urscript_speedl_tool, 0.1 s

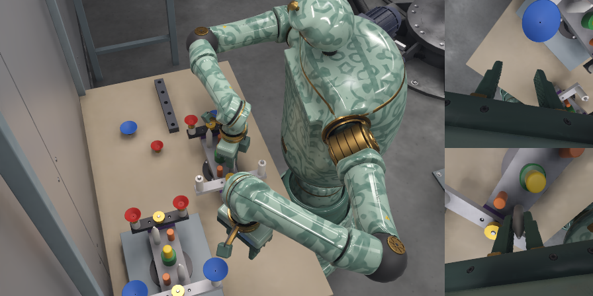R 34 1105 772, 0 100 0, 39 0 92, 16. L 51 960 446, 0 100 0, -73 0 68, 50. Base. Camera 1223, 1 80 59, 100 -1 0

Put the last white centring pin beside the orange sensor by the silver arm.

speedl(in_tool([0.008, -0.003, 0.045, 0.00, 0.00, 0.00]), a=5) # right
rq_move(254) # right
speedl(in_tool([0.000, 0.000, 0.000, 0.00, 0.00, 0.00]), a=5) # left
rq_move(140) # left
set_base([0.000, 0.000, 0.00])
